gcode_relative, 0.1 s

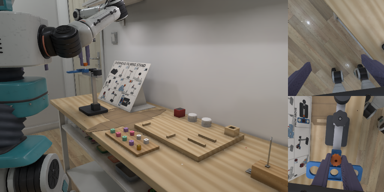R 488 -203 272, 0 -2 -100, -51 86 -2, 25. L 508 92 247, 0 0 -100, 0 -100 0, 128. Base. Camera -729 -469 359, 97 -5 -23, -6 -100 -1

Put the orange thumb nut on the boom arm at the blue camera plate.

T1 G91 G1 X-0.2 Y-0.2 Z-2.1 A0.0 B0.0 C0.0 S0.0
